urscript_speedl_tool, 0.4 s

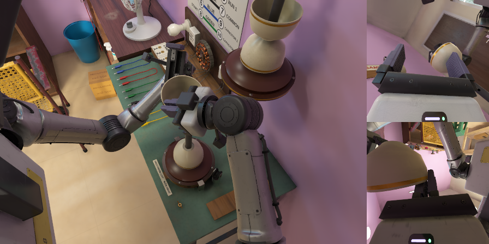R -37 458 350, -76 47 45, -41 20 -89, 5. L -40 464 496, -14 -71 -69, -15 71 -69, 94. Base. Camera 866, -1 83 56, 100 2 0

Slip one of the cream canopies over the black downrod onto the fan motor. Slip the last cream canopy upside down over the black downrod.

speedl(in_tool([0.083, -0.001, 0.015, -0.25, 0.26, 0.32]), a=5) # right
rq_move(254) # right
speedl(in_tool([0.000, 0.000, 0.000, 0.00, 0.00, 0.00]), a=5) # left
rq_move(0) # left
set_base([0.000, 0.000, 0.000])
